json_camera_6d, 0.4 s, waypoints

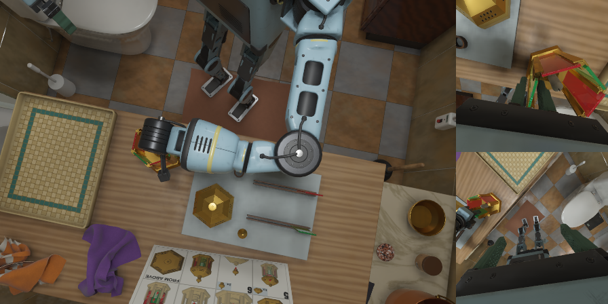R -359 -288 637, 0 12 99, -73 -68 8, 110. L -159 -10 918, 0 11 99, -98 -19 2, 22. Base. Camera 1028, 0 -12 -99
{"right": {"position": [-0.359, -0.288, 0.637], "rotation": [-0.684, 0.724, -0.087, -0.729, -0.679, 0.080], "gripper": 0.110}, "left": {"position": [-0.159, -0.010, 0.918], "rotation": [-0.188, 0.976, -0.111, -0.982, -0.187, 0.023], "gripper": 0.022}, "base": [0.000, 0.000, 0.000]}

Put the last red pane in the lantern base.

{"right": {"position": [-0.359, -0.288, 0.638], "rotation": [-0.684, 0.724, -0.086, -0.729, -0.679, 0.081], "gripper": 0.110}, "left": {"position": [-0.159, -0.011, 0.910], "rotation": [-0.190, 0.976, -0.109, -0.982, -0.189, 0.026], "gripper": 0.022}, "base": [0.000, 0.000, 0.000]}
